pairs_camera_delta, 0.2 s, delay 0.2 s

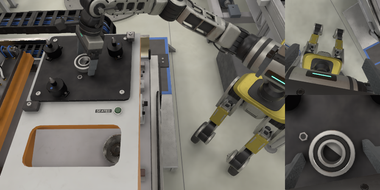R -196 -117 702, -30 65 70, -48 -74 48, 100. L 350 -24 509, 4 52 85, -70 -59 39, 110. Camera 1034, -4 -52 -85

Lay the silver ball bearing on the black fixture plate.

R: position x=+5 y=-17 z=-20 rotation rx=+0.0 ry=+0.0 rz=-0.1 | L: position x=+0 y=+0 z=+0
